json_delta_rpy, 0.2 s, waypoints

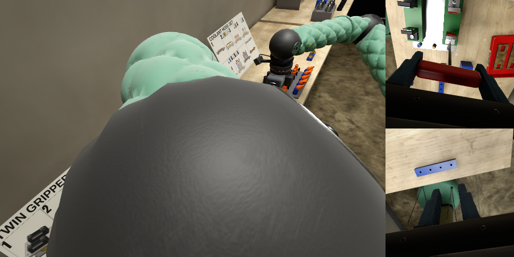R 524 -271 219, -1 1 -100, -1 -100 -1, 28. L 699 4 283, 0 0 -100, 99 -13 0, 83. Base. Camera 376 408 738, 45 -56 -70, -83 -54 -11

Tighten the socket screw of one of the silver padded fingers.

{"right": {"position": {"x": 0.3, "y": 0.5, "z": -0.1}, "rotation": {"roll": 0.1, "pitch": 0.0, "yaw": 0.0}}, "left": {"position": {"x": 0.1, "y": 1.0, "z": -4.5}, "rotation": {"roll": 0.1, "pitch": 0.1, "yaw": 2.5}, "grip": 0.55}}
